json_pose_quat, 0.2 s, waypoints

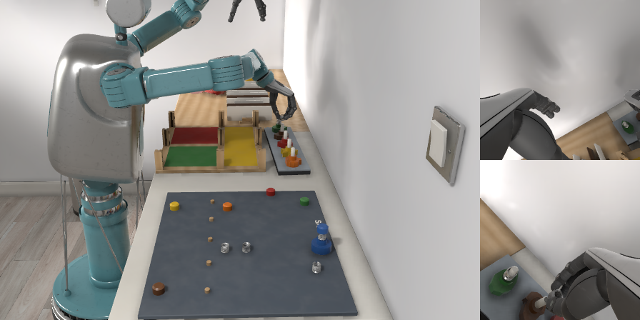R 642 -95 105, 2 -1 -100, 99 -14 2, 10, tips 15 36 124, 21 61 125, 4 60 125. L 561 81 413, 0 0 -100, -100 0 0, 96, tips 15 12 123, 21 -106 124, 4 -106 125. Base. Camera 103 -1614 652, 23 88 -41, 97 -25 0
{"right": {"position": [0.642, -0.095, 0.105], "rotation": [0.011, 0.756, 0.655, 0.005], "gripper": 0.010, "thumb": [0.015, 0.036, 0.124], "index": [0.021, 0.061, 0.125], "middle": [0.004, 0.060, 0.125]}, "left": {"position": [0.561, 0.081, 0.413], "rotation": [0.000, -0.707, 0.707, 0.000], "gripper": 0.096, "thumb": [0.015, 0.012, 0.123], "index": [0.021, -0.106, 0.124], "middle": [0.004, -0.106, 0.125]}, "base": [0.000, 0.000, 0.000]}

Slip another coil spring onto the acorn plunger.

{"right": {"position": [0.643, -0.095, 0.098], "rotation": [0.014, 0.753, 0.658, 0.007], "gripper": 0.000, "thumb": [0.015, 0.043, 0.122], "index": [0.021, 0.058, 0.124], "middle": [0.004, 0.058, 0.124]}, "left": {"position": [0.562, 0.081, 0.413]}}
